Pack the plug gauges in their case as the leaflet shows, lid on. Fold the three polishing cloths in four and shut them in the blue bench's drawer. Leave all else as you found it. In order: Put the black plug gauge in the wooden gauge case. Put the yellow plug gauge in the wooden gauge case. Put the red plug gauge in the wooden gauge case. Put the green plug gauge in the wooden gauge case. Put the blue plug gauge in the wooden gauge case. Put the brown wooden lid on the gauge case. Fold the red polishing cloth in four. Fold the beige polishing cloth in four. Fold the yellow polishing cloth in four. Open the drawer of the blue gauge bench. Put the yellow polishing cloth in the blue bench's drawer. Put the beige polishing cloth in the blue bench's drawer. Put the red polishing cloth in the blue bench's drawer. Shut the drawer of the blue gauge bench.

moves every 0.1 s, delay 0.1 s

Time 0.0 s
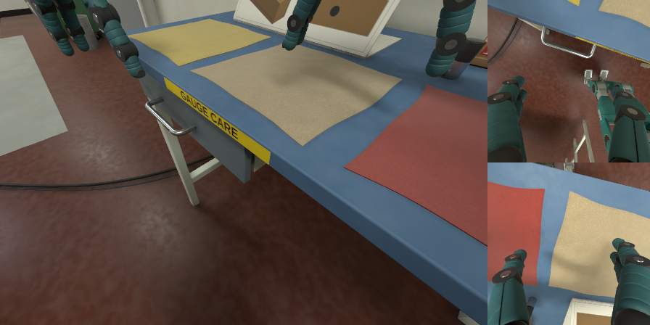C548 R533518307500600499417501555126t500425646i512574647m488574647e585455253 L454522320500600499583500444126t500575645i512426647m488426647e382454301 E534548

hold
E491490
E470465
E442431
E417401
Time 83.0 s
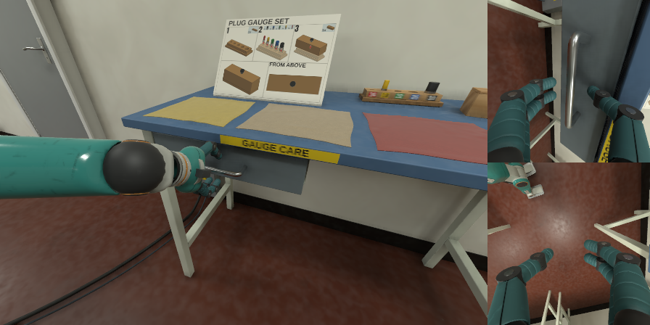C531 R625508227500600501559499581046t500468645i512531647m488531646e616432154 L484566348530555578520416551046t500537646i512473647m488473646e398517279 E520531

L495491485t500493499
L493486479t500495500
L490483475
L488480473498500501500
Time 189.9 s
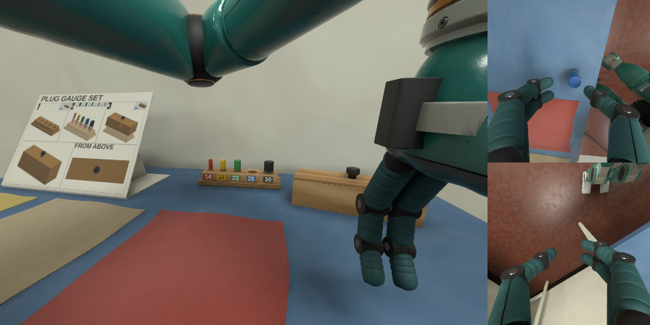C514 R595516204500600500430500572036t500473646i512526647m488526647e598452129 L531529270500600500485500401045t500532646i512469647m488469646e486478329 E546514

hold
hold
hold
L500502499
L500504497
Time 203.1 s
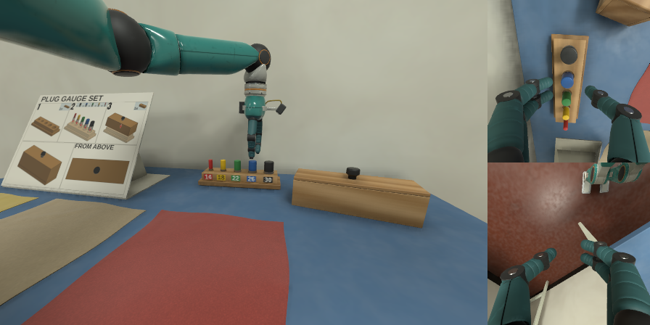C514 R595516204500600500430500572036t500473646i512526647m488526647e598452129 L511522384500600501484501401049t500534646i512468646m488468646e452471338 E546514

L500495500
hold
hold
L505499494
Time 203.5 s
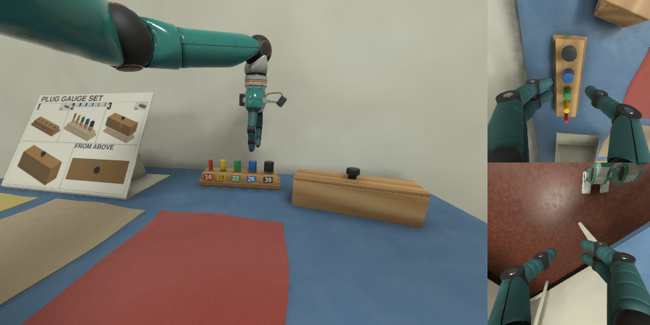C514 R595516204500600500430500572036t500473646i512526647m488526647e598452129 L511520384500600501484501401049t500534646i512468646m488468646e452470338 E546514

L511498486500501500500
L517497479500503500500
L522497474500504500500
L528497471500505500500
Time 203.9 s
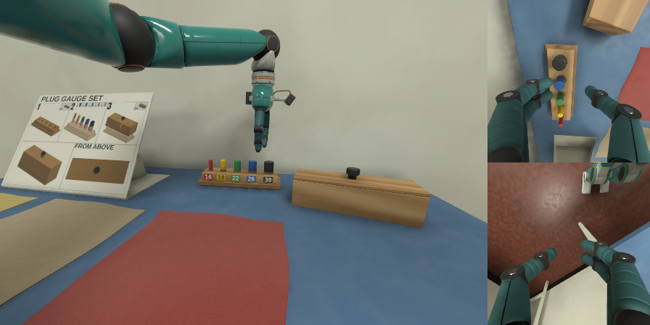C514 R595516204500600500430500572036t500473646i512526647m488526647e598452129 L518519376500600501481501402049t500534646i512468646m488468646e454471338 E546514

L531497471500505500500e517498499
L531497472500505500500e520497498
L532497473499505500500e522499497
L532498476499505500500
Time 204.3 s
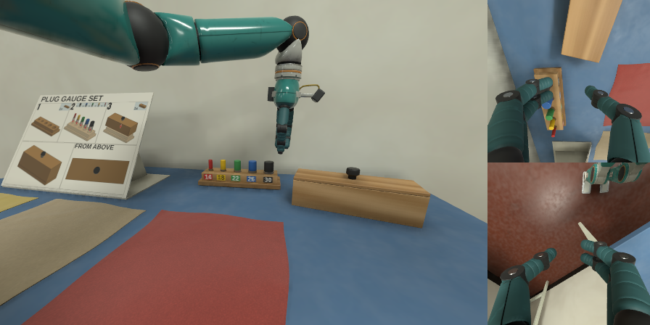C514 R595516204500600500430500572036t500473646i512526647m488526647e598452129 L531517363500600500473500404049t500534646i512468646m488468646e462470337 E546514

L532500478500505500500
L533498480500505499500
L534499482500505500500
L534500485500505500500
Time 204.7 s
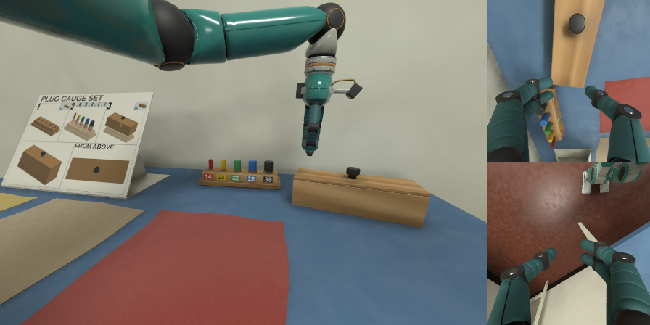C514 R595516204500600500430500572036t500473646i512526647m488526647e598452129 L546517354500600500466500406049t500534646i512468646m488468646e475471334 E546514

L533500486500505500500
L531503489
L528506492500502500500
L522508495
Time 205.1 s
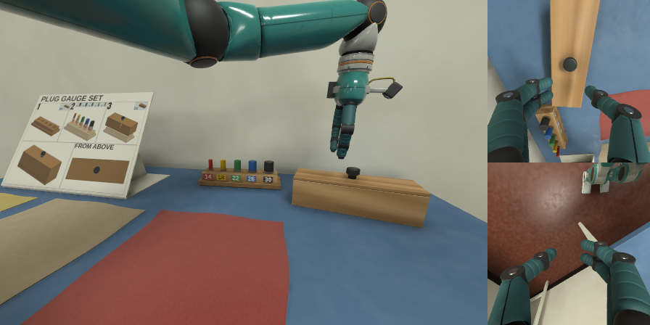C514 R595516204500600500430500572036t500473646i512526647m488526647e598452129 L559518349499600499461499408049t500534646i512468646m488468646e489471328 E546514

L516508497
L509505499
hold
hold
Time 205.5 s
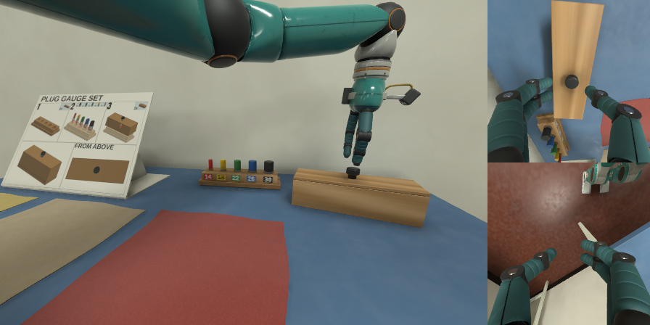C514 R595516204500600500430500572036t500473646i512526647m488526647e598452129 L564520348499600499461499408049t500534646i512468646m488468646e493471326 E546514

hold
hold
L499502499t500499500
L498504497500500499500t500495499i500503500m500503500
L498506496t500497500i500502500m500502500
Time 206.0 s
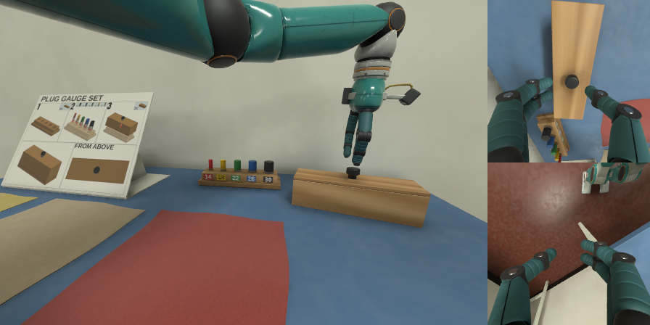C514 R595516204500600500430500572036t500473646i512526647m488526647e598452129 L563521348500600500461499408048t500533646i512468646m488468646e492472326 E546514

L498508496t500495499i500504499m500504499
L499510497t500501500i500501500m500501500
L500511498501500500500t500501500
L500511499
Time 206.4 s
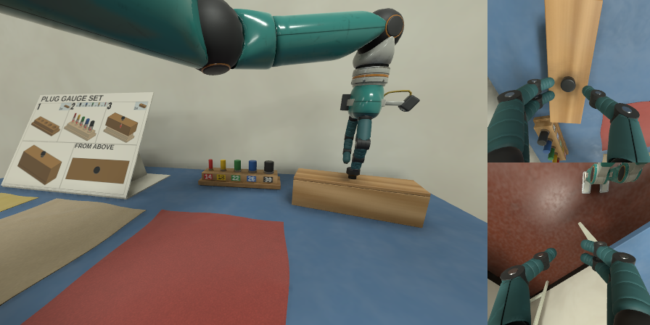C514 R595516204500600500430500572036t500473646i512526647m488526647e598452129 L563525346500600500461500408042t500530645i512471646m488471646e491475327 E546514

L500510500e499501500
L500508500
L500505500
hold
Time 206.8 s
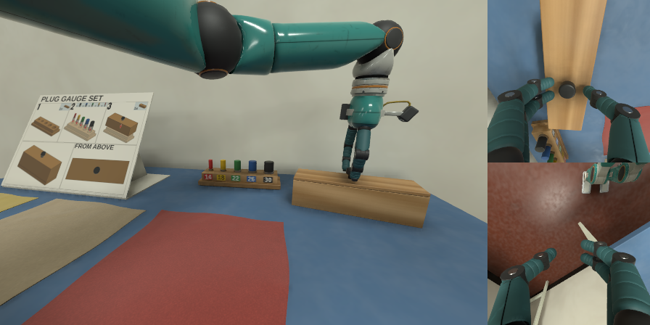C514 R595516204500600500430500572036t500473646i512526647m488526647e598452129 L563528346500600501461501408044t500531645i512470646m488470646e490476327 E546514

hold
hold
Lt500496500i500504500m500504500
Li500505500m500505500
Lt500496500
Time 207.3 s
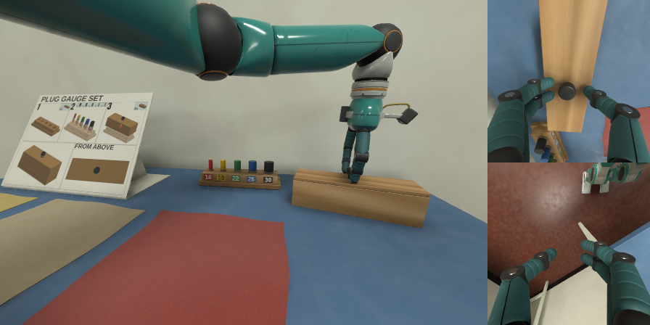C514 R595516204500600500430500572036t500473646i512526647m488526647e598452129 L563529346500600501461501408040t500529645i512472646m488472646e490476327 E546514

Lt500496500i500504500m500505500
Lt500496500i500504500m500505500
Lt500496500i500504500
Lt500496500i500504500m500505500
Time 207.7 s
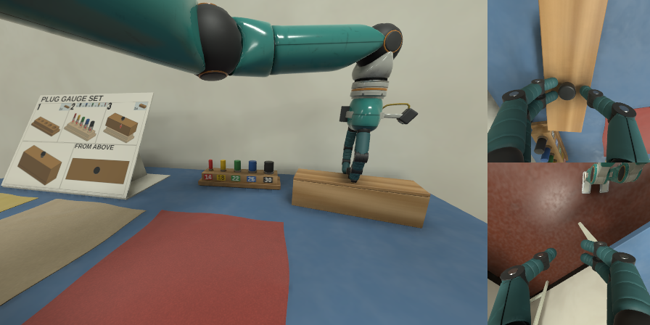C514 R595516204500600500430500572036t500473646i512526647m488526647e598452129 L563529346500600501461501408030t500524645i512477646m488478646e490476327 E546514

Lt500496500i500504500m500505500
Lt500496500i500504500
Lt500496500i500504500m500505500
Lt500496500i500504500m500499500
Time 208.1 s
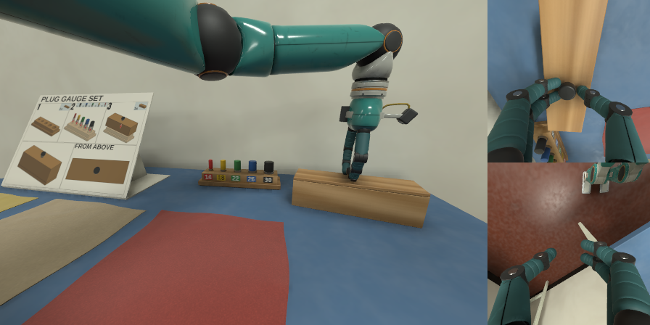C514 R595516204500600500430500572036t500473646i512526647m488526647e598452129 L563529346500600501461501408021t500520645i512481646m488482647e490476327 E546514

Lt500501500i500501500m500501500
Lt500493497i500506498m500506498
Lt500486494i500512496m500513496
hold
L500500500t500486495i500511496
Li500511496
Lt500485494i500512496m500511496
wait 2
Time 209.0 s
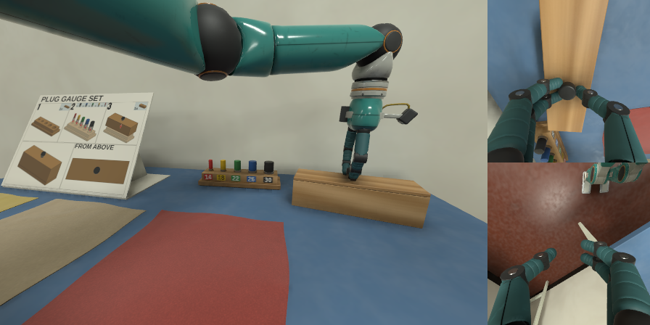C514 R595516204500600500430500572036t500473646i512526647m488526647e598452129 L563529346500600501461501408016t500517645i512483646m488485646e490476327 E546514

L500495500t500484493i500513495m500512495
L500489500
L500482500t500483493i500514495m500513495
L500477500t500481491i500516493m500514494
L500473501
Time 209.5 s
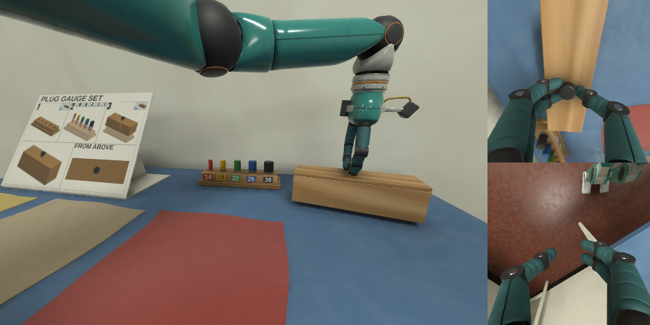C514 R595516204500600500430500572036t500473646i512526647m488526647e598452129 L563524346500600501461501408016t500517645i512483646m488485646e490473327 E546514

L499472502
L498475505i500516494
L496479508
L496483509
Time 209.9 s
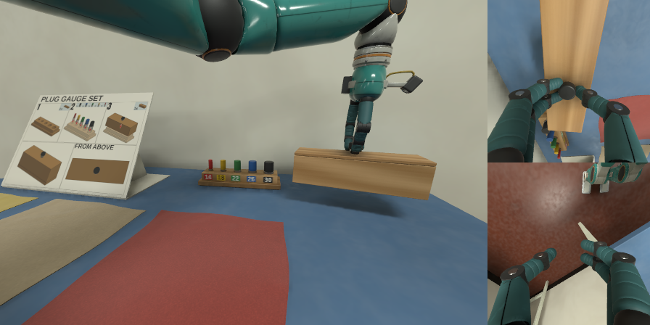C514 R595516204500600500430500572036t500473646i512526647m488526647e598452129 L562513348500600501461501408016t500517644i512483646m488485646e491467327 E546514

L497488507
L498494504
L500497501
hold
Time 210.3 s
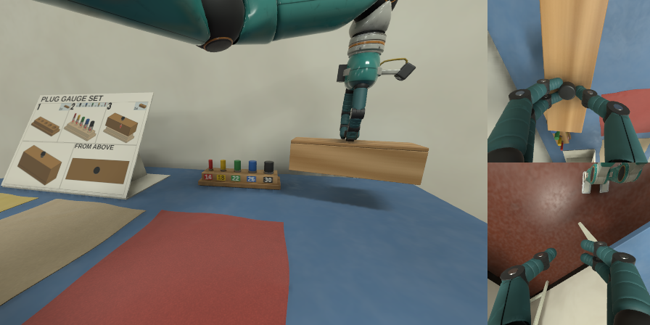C514 R595516204500600500430500572036t500473646i512526647m488526647e598452129 L561509351500600501461501408016t500517644i512483646m488485646e491465327 E546514

hold
L496499504
L491497508500499500500
L485495513499498500500
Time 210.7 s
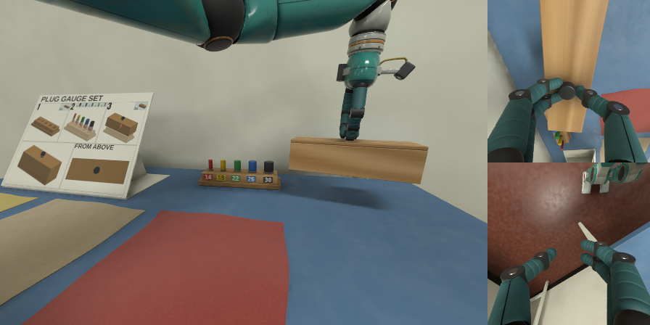C514 R595516204500600500430500572036t500473646i512526647m488526647e598452129 L560509352500600501461501408016t500517644i512483646m488485646e490465327 E546514

L481494516499497500500
L478495519500496500500
L475496520500497500500
L473497519499497501500
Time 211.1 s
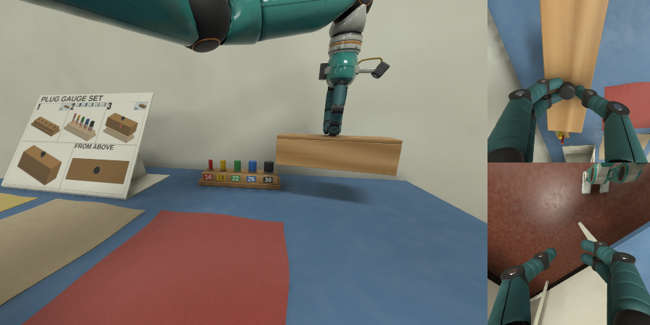C514 R595516204500600500430500572036t500473646i512526647m488526647e598452129 L552507359501600500465500406016t500517644i512483646m488485646e483465331 E546514

L472498518499496501500e478497508
L472499518500495500500e476497509
L471499517501495500500e475499508
L470499516500496500500e475500507
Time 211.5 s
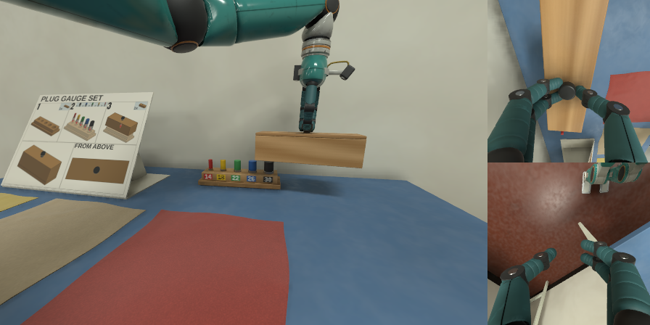C514 R595516204500600500430500572036t500473646i512526647m488526647e598452129 L539506367500600500471500404016t500517644i512483646m488485646e473464335 E546514

L470499516500496500500e476500506
L469501515500496500500e476501505
L469499514500495500500e476499504
L469498514500495500500
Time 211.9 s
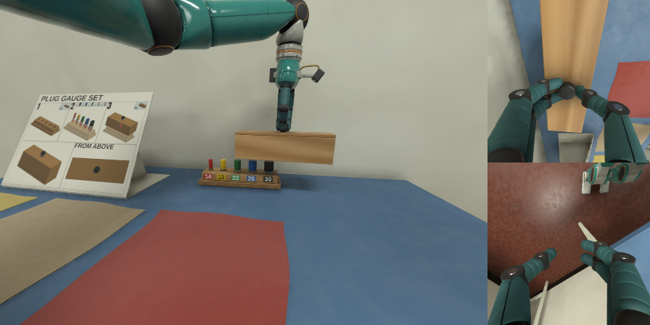C514 R595516204500600500430500572036t500473646i512526647m488526647e598452129 L526506374500600500477500403016t500517644i512483646m488485646e462464337 E546514

L469501514499496501500
L471499514499496500500
L471500513500496500500
L469504514500497500500
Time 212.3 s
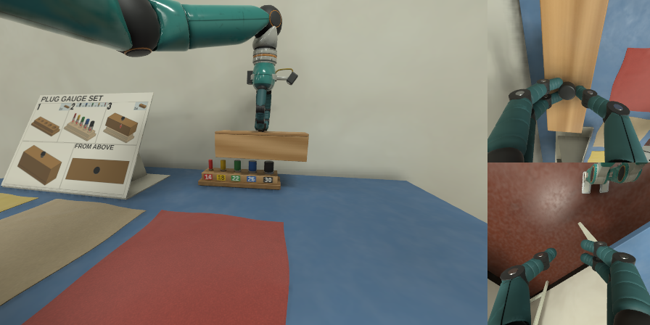C514 R595516204500600500430500572036t500473646i512526647m488526647e598452129 L513507381500600499484499401016t500517644i512483646m488485646e453465338 E546514

L470508513
L480514509
L491518504
L498518501
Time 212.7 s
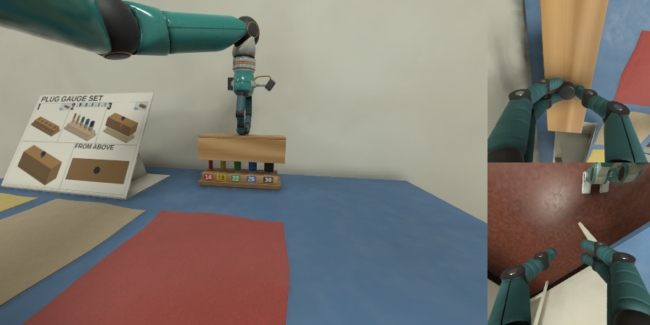C514 R595516204500600500430500572036t500473646i512526647m488526647e598452129 L503512385501600499486500401016t500517644i512483646m488485646e446467338 E546514

L500515500
L500508499
Lt500481492i500517493m500514495
L500499500
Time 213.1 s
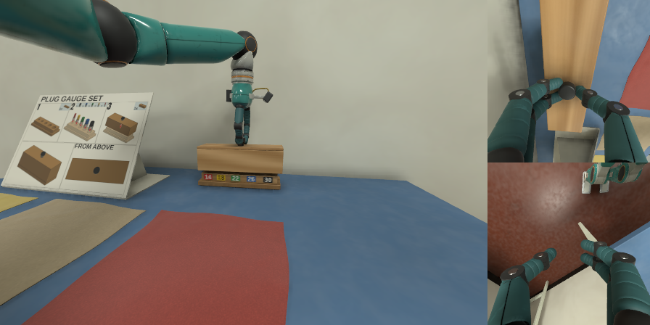C514 R595516204500600500430500572036t500473646i512526647m488526647e598452129 L502517385500600500485500401016t500517644i512483646m488485646e445469338 E546514

hold
hold
hold
L499500500501500500500
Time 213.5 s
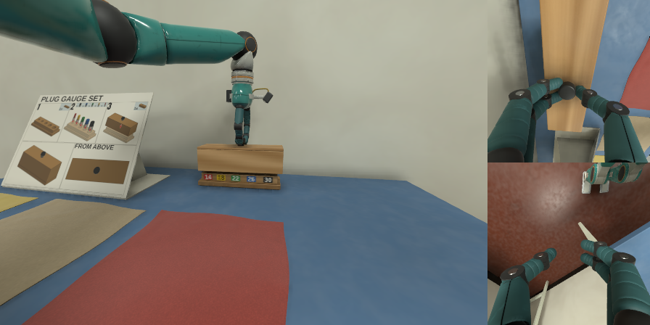C514 R595516204500600500430500572036t500473646i512526647m488526647e598452129 L502517386500600500486500401016t500517645i512483646m488485646e445469338 E546514

L499502500502500500500
L498502500
L498502500
L499502500
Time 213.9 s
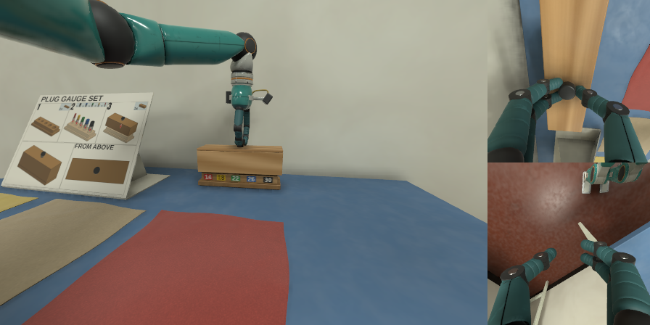C514 R595516204500600500430500572036t500473646i512526647m488526647e598452129 L502518386500600501486501401016t500517645i512483646m488485646e444469338 E546514

L500502500
L500502500
L500503500
L500503499
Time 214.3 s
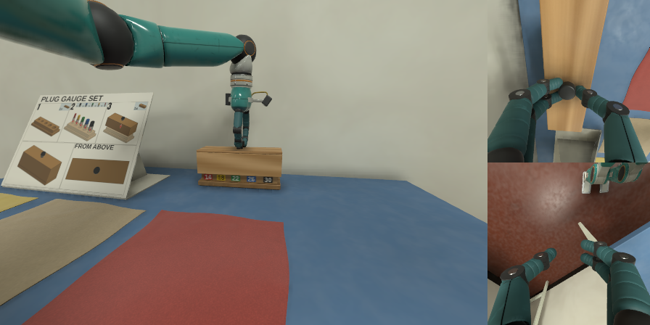C514 R595516204500600500430500572036t500473646i512526647m488526647e598452129 L501520386500600501486501401016t500517645i512483646m488485646e444470338 E546514

L500503499
L500503500
L500503500
L500503500
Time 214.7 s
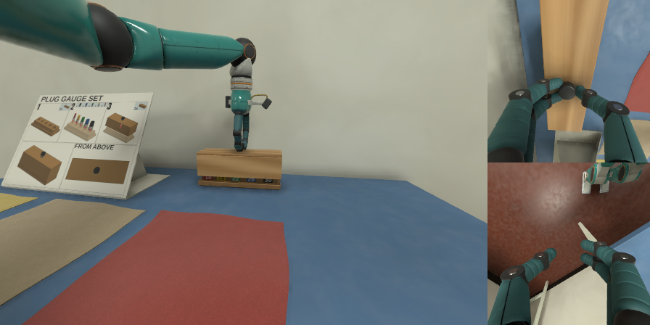C514 R595516204500600500430500572036t500473646i512526647m488526647e598452129 L502521386500600501486501401016t500517645i512483646m488485646e444471338 E546514

L500504500
L500504500
L500503500
L500503499501500499500
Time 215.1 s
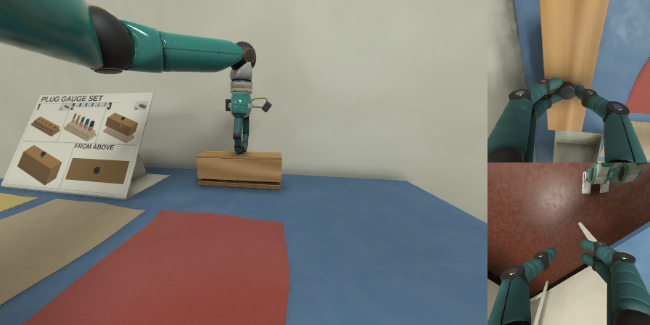C514 R595516204500600500430500572036t500473646i512526647m488526647e598452129 L502523386500600501486501401016t500517645i512483646m488485646e444472338 E546514

L500503499
L500502500
L500501500e500497500
L500502500
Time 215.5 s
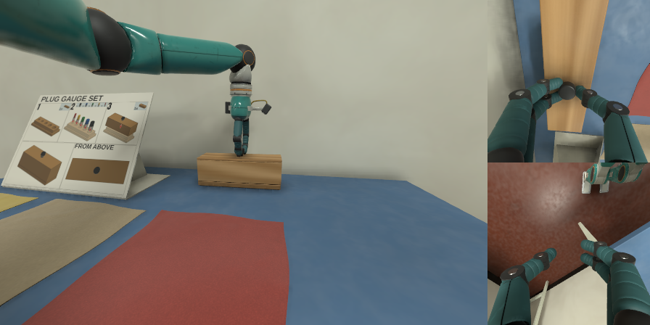C514 R595516204500600500430500572036t500473646i512526647m488526647e598452129 L502525386501600502486502401016t500517645i512483646m488485646e443472338 E546514

L500502500
L500499500
hold
hold
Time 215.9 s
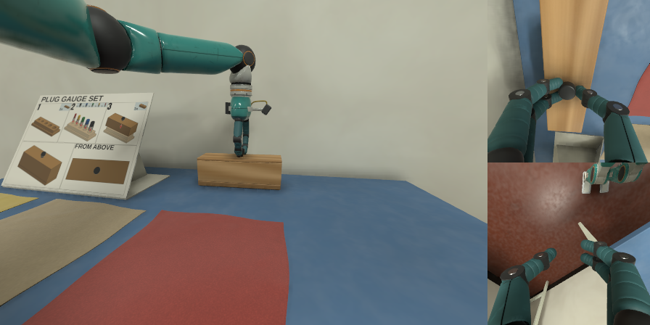C514 R595516204500600500430500572036t500473646i512526647m488526647e598452129 L502525386501600502486502401016t500517645i512483646m488485646e443471338 E546514

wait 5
L500500500
L500501500
hold
L500501500
L500502500
hold
L500503500
hold
hold
L500500500
hold
hold
L500500500
L500499500
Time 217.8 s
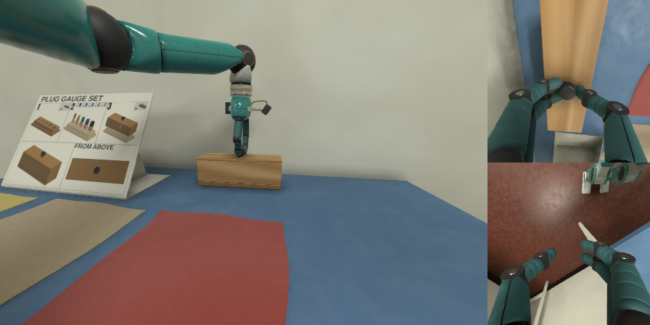C514 R595516204500600500430500572036t500473646i512526647m488526647e598452129 L502525386501600502486502401016t500517645i512483646m488485646e443471338 E546514

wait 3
L500500500t500483493i500516494m500512496
Lt500492497i500507497m500506498
Lt500501500i500499500m500499500
Lt500502500i500498500m500498500
Lt500503500i500497500m500497500
Lt500503500i500497500m500496500
Lt500510500i500490500m500489500
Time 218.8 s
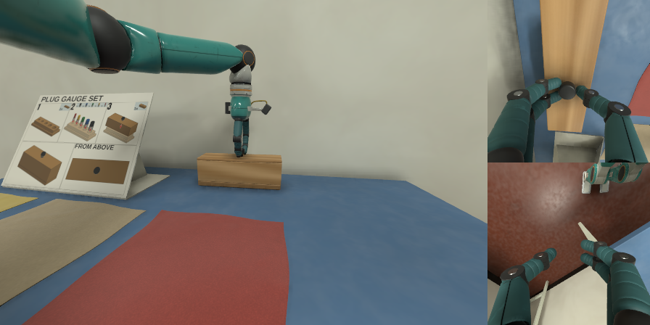C514 R595516204500600500430500572036t500473646i512526647m488526647e598452129 L502525386501600502486502401022t500520645i512480646m488482646e443471338 E546514

Li500492500
hold
hold
Li500499500
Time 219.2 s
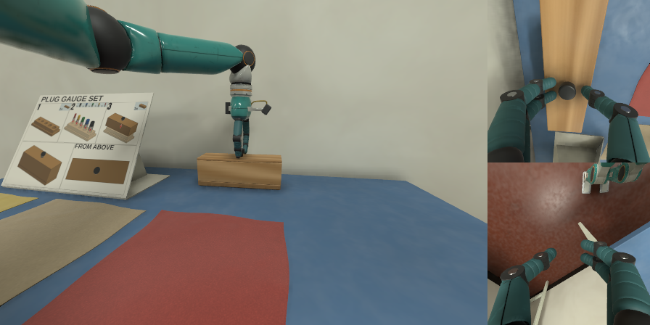C514 R595516204500600500430500572036t500473646i512526647m488526647e598452129 L502525386501600502486502401040t500529645i512472647m488472647e443471338 E546514

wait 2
L500495500
L500487500
L500480500
L500478500
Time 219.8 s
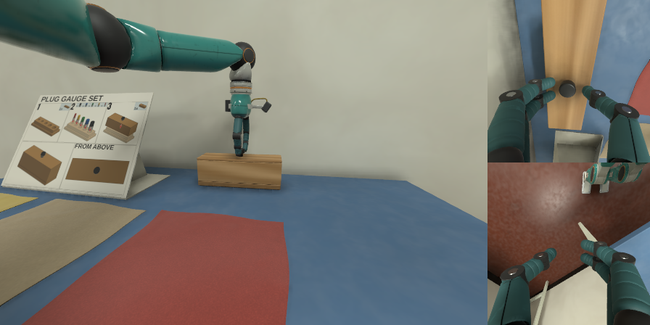C514 R595516204500600500430500572036t500473646i512526647m488526647e598452129 L502521386501600502486502401041t500529645i512472647m488472647e443470338 E546514

L500485500
L500494500
hold
hold
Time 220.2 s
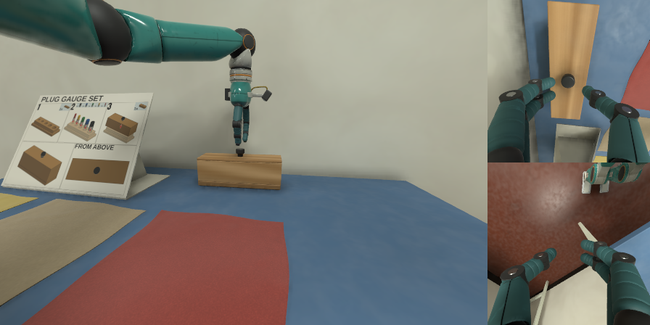C514 R595516204500600500430500572036t500473646i512526647m488526647e598452129 L502516386501600502486502401041t500529645i512472647m488472647e443468338 E546514

R500500505500497500500t500498500i500502500m500502500 L503500495500501501500
R500501510500494500500 L507500490500502501500
R500502517500491500500 L511501484499504500500
R501503522500488500500 L514501480499505500500
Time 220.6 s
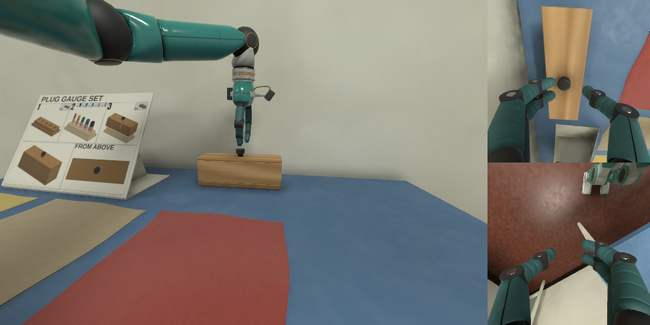C514 R595516209500600500425500566040t500471646i512528647m488527647e602455134 L504516382500600502482502402041t500529645i512472647m488472647e444468338 E546514

R500503525500485500500 L517501476499506500500
R500504527500484500500 L519501474499507500500
R500504529500483500500 L519502473499508500500
R501504529500483499500 L520502473499508500500
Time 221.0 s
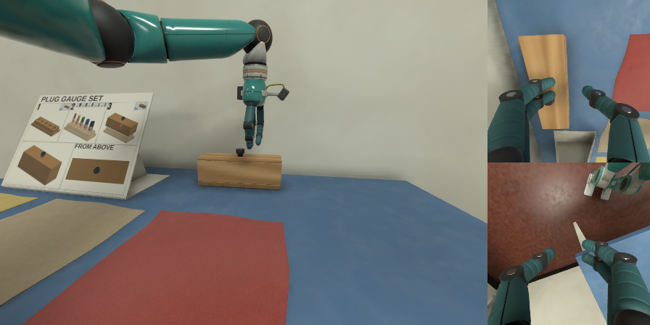C514 R595518220499600500411499546040t500471646i512528647m488528647e609462146 L512516370500600501472501404041t500529645i512472647m488472647e445469338 E546514

R500503529500483499500 L521502474499507501500e511499500
R500503529500484500500 L521502474499507501500
R500504529500484500500 L521502475500507500500
R501504528501483500500 L521503475500507500500
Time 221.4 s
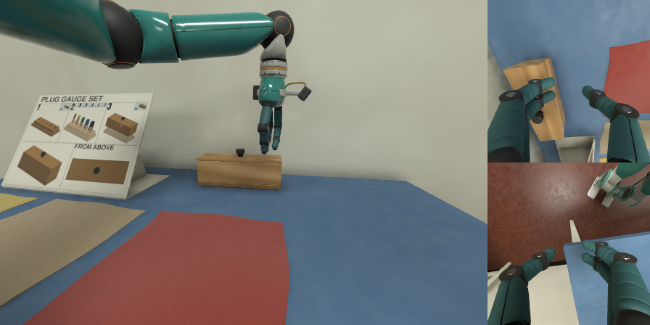C514 R595520233500600499403500522040t500471646i512528647m488528647e612467160 L521518359499600500462500408041t500529645i512472647m488472647e450470338 E546514

R500503529501483500500 L521502476500507500500
R500503529500484499500 L522502475499507500500
R500504529500484499500 L522503476499507500500
R501504529501483500500 L522504476500507500500
